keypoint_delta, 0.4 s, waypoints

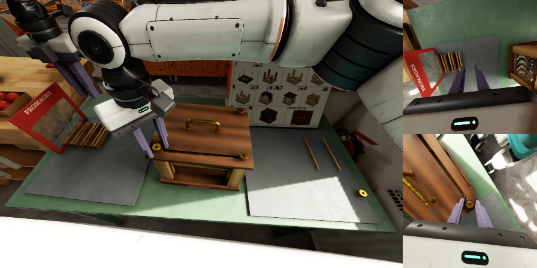R -117 333 210, -1 100 0, -76 0 -65, 35. L -366 306 401, 0 100 0, 99 0 -11, 27. Base. Head 6 53. Camera 542, 0 80 61, 100 0 0

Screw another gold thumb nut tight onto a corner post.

R499499501458500519544501481 L500499500 E500500
